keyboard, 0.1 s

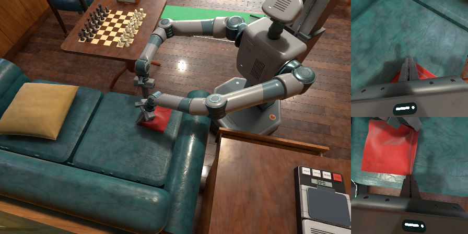R -251 1100 764, -6 96 -27, -97 0 24, 2. L -290 1099 593, -54 83 -10, -43 -17 89, 2. Camera 1604, -4 87 49, 100 5 0

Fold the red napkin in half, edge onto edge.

R> a8 f5 w2 i1 x2 L> a8 f5 w2 j2
